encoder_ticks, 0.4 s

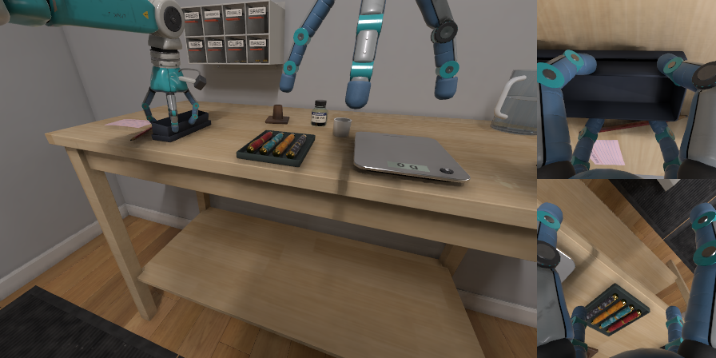R joints 87 14 -51 84 81 -111 -6, 418 30 154, 0 0 -100, 0 100 0, 126, tips 0 -73 123, 72 0 123, 0 72 123, -72 0 123. L joints 73 50 -60 46 -107 88 -126, 617 453 39, 6 15 -99, -71 -69 -15, 72, tips 0 43 123, 43 0 123, 0 -42 123, -41 0 123. Torso joints 411. Head 20 28. Camera 163 31 175, 83 30 -47, 34 -94 0
3039,2204,1465,3002,2974,786,1976,126,0,-73,123,72,0,123,0,72,123,-72,0,123,2878,2617,1368,2572,832,3045,613,72,0,43,123,43,0,123,0,-42,123,-41,0,123,411,2275,2367

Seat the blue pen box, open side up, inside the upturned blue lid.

3039,2204,1465,3002,2974,786,1975,126,0,-73,123,72,0,123,0,72,123,-72,0,123,2875,2610,1380,2552,852,3042,598,57,0,41,123,37,0,123,0,-38,122,-37,0,122,411,2274,2367
